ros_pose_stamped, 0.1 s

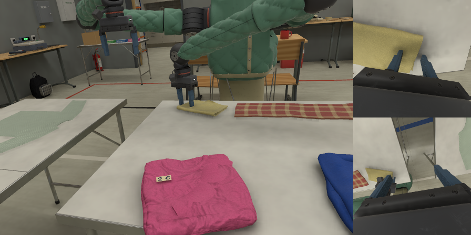R 616 -410 986, 0 0 -100, 0 -100 0, 110. L 482 -212 736, 2 4 -100, -44 -90 -5, 47. Camera 1481 52 1100, -88 -28 -38, -26 96 -9
right_pose: {position: {x: 0.6164, y: -0.4096, z: 0.9857}, orientation: {x: -1.000, y: 0.000, z: 0.001, w: 0.001}}
right_gripper: {position: 0.1100}
left_pose: {position: {x: 0.4822, y: -0.2121, z: 0.7361}, orientation: {x: -0.974, y: 0.226, z: -0.006, w: 0.024}}
left_gripper: {position: 0.0474}

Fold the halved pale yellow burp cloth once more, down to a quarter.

right_pose: {position: {x: 0.6161, y: -0.4098, z: 0.9858}, orientation: {x: -1.000, y: 0.000, z: 0.000, w: 0.000}}
left_pose: {position: {x: 0.4836, y: -0.2079, z: 0.7319}, orientation: {x: -0.974, y: 0.226, z: -0.004, w: 0.023}}
left_gripper: {position: 0.0405}
